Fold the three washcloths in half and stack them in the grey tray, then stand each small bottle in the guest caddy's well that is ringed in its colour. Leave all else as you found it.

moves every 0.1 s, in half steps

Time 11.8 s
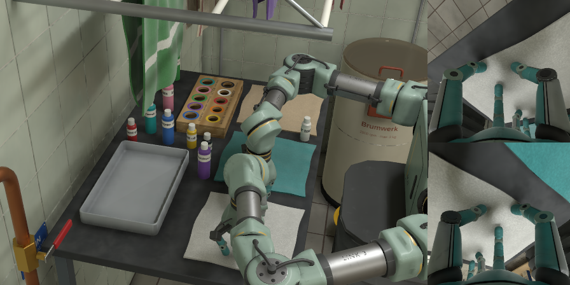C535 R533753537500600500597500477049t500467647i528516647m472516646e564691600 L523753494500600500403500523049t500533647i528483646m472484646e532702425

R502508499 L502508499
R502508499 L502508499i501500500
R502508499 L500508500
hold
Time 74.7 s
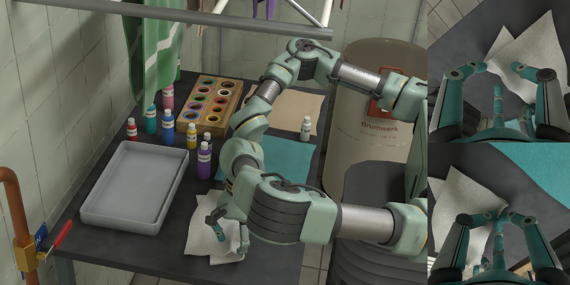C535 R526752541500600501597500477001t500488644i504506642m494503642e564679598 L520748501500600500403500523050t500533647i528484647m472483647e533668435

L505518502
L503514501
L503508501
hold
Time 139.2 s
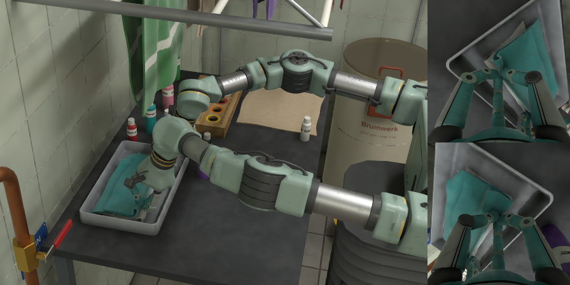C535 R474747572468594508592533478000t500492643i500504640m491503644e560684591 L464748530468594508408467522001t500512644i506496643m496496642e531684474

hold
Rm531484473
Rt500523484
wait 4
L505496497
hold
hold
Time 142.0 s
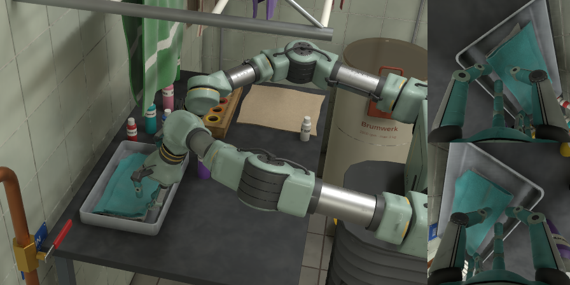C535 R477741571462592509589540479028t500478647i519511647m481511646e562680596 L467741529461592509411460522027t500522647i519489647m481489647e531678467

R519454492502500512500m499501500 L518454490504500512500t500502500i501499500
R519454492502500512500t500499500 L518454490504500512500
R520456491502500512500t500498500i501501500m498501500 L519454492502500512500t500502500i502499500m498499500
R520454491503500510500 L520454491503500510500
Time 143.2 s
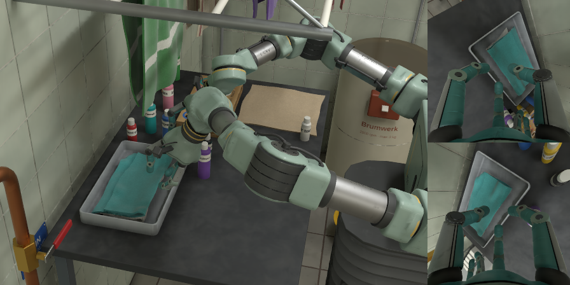C535 R485722569452587512584550480039t500472647i523514647m476514647e570667604 L475721527451587511416450520039t500527647i524487647m476486647e533663456

R515476499501500502500 L515476499
Ri501500500 L511486499
R506492499 L506492499
hold
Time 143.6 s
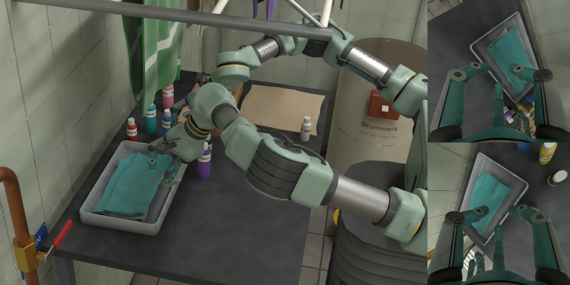C535 R487719569451586512584550480040t500472647i524514647m476514647e572665605 L477719527451587511416450520040t500528647i524486647m476486647e534661456

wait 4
L502496499
hold
hold
R508494493m499501500 L508494498
R514492488t500498500i501501500m498501500 L515492499t500502500i502499500m499499500
R524486478499500498500 L528488494
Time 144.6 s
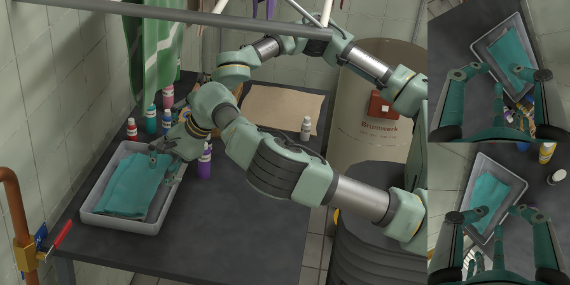C535 R487719568451586512584550480041t500471647i525514647m476514647e572665605 L477719527451587511416450520041t500529647i525486647m475486647e534660456

R534482470t500497500i503502500m497502500 L541484491501500497500t500503500i503499500m498498500
R544480463498500496500m498501500 L551480488
R551480459500500496500t500498500i503502500m497502500 L556478486500502496500t500503500i502499500m497499500e510474481
R555480459m498501500 L559478484t500502500
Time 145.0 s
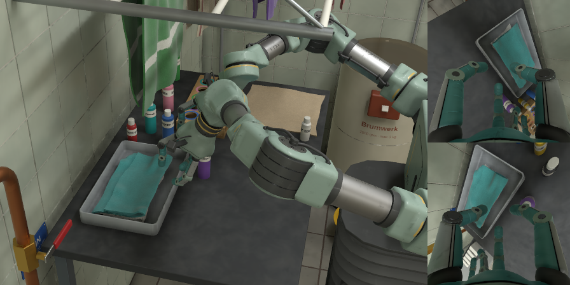C535 R493717563453587511585549480047t500468647i527516647m473516647e573662605 L484717525452587511415451520047t500532647i527485647m473484647e536657452

R556480461500502496500t500497500i503501500m497502500 L562480480500500496500t500503500i503498500m497499500
R560482463 L564484479500500496500
R562484467499500494500t500497500i502501500m498501500 L565484476499500494500t500503500i503498500m497498500
R563484470499500494500t500498500i502501500m498501500 L565486476499500494500
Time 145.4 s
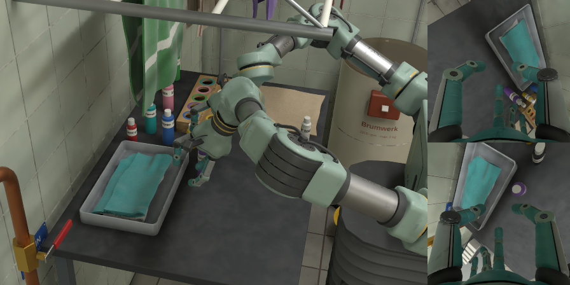C535 R502714557454588512586547479053t500465647i530517647m470517647e574658604 L494714522454588511414453521053t500535647i530483647m470483647e538653448

R563486473498500492500t500497500i503502500m497502500 L565486476499500494500t500503500i502498500m497498500
R562486476 L562488476497500495500
R558488477497500495500t500498500m498501500 L557488476497500495500t500502500i502499500
R548492483 L548492479497500495500
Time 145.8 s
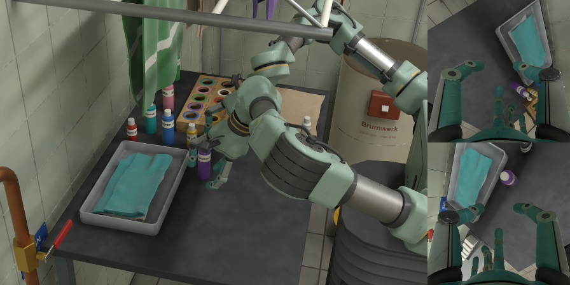C535 R512712553457590511587544479059t500462647i533519647m467519647e577655605 L503712518457590511413456521059t500538647i532481647m468481647e540649443

R536494487498500496500 L536494483
R521496493 L522496490
hold
hold
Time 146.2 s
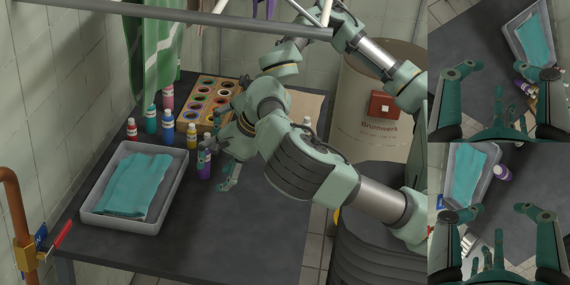C535 R516712552459590510588543479060t500462647i533519647m467519647e577654606 L508712516458590510412457522060t500538647i533481647m467481647e541648441

hold
hold
R504504500e500504496 L502504499e499510503
R503518501e500516496 L502518499e499524503
R502538499e498536496 L502538499e499542503
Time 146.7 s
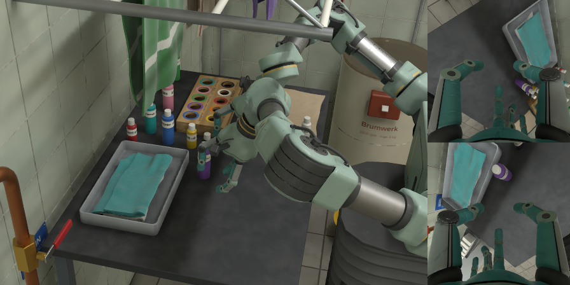C535 R516714552459590510588543478060t500462647i533519647m467519647e578654605 L508714516458590510412457522060t500538647i533481647m467481647e541649441

R502554499e496556497 L502554499e496556502
R502566499e495566498 L502566499e495566503
R502566499e496568500 L502566499e495568503
R502562499e496566500 L502562499e496566502
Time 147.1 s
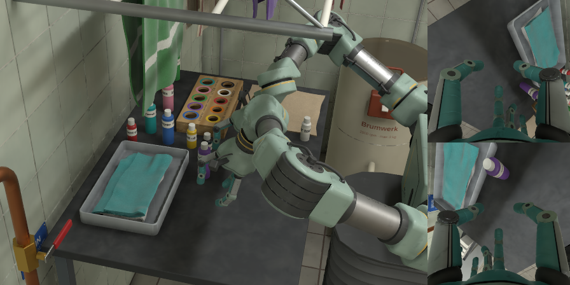C535 R516724552459591510588542479060t500462647i533519647m467519647e577663605 L508724516459590510412457522060t500538647i533481647m467481647e540658441

R502558499e497564499 L502558499e496564502
R502554499e497562499 L502554499e498562501
R502554499e497560499 L502554499e498560501
R502552499e497558499 L503552501e498558501
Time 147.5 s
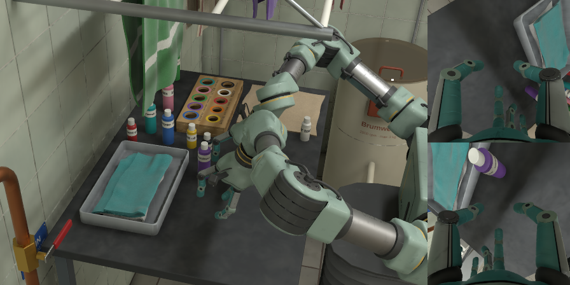C535 R516733552459591510588542478060t500462647i533519647m467519647e577673605 L508733516458590510412457522060t500538647i533481647m467481647e540668441

R502550499e497556499 L503550501e499556503
R503548501e499556498 L503548501e499556503
R503540501e501552497 L502540499e503552501
R503526501e501538497 L502526499e503538501
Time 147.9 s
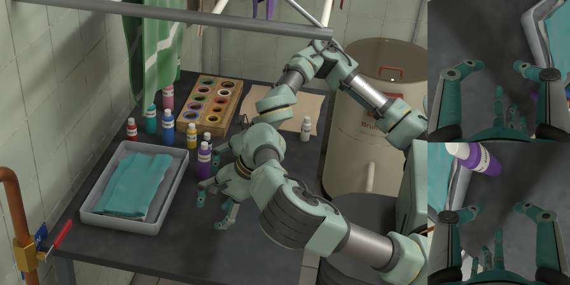C535 R516741552459591510588542479060t500462647i533519647m467519647e578681605 L508741516458590510412457522060t500538647i533481647m467481647e540676442

R502510499
hold
hold
hold
R502500499e494512501
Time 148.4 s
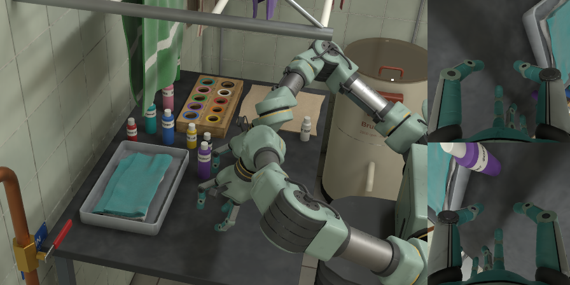C535 R516742552459591510588542478060t500462647i533519647m467519647e578683605 L508742516458590510412457522060t500538647i533481647m467481647e541678441

Re485532506
Re478554510
Re473570513
Re471576509
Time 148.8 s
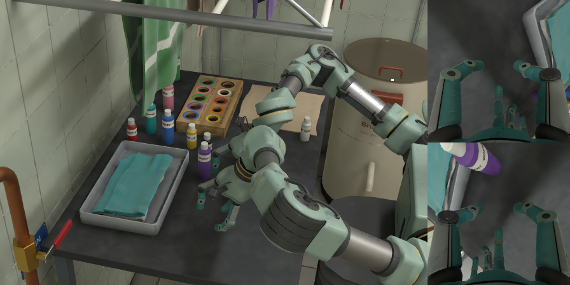C535 R516742552459591510588542479060t500462647i533519647m467519647e576689607 L508742516458590510412457522060t500538647i533481647m467481647e541678441

Re472578506
Re473574501
Re477566499
hold
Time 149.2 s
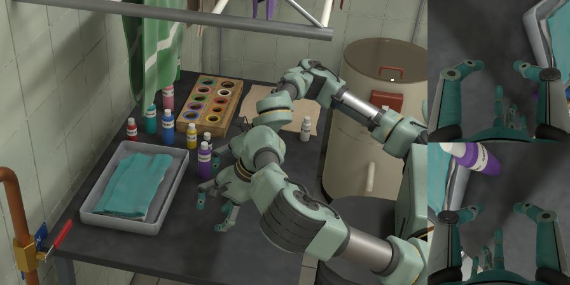C535 R516742552459591510588542479060t500462647i533519647m467519647e572701608 L508742516458590510412457522060t500538647i533481647m467481647e541678441

hold
hold
hold
hold
hold
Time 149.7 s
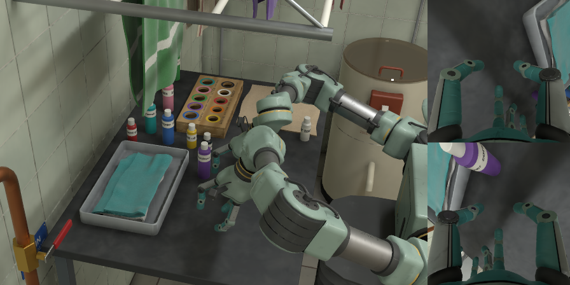C535 R516742552459591510588543479060t500462647i533519647m467519647e571703607 L508742516458590510412457522060t500538647i533481647m467481647e541678441

B499494500
B498484500
R505498504500500500500 L505496504500500500500 B497472500
B496462499
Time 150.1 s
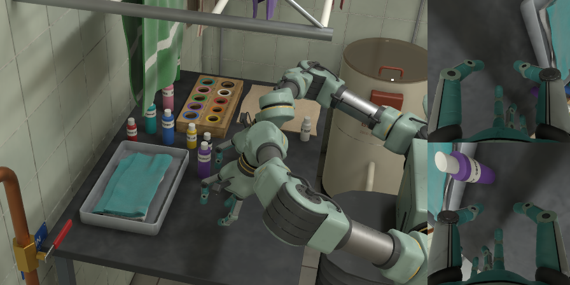C535 R519742559459591510588542479060t500462647i533519647m467519647e573703613 L510742524459590510412457521060t500538647i533481647m467481647e543678447

B495452499
B494445499
B493439499
B493435498
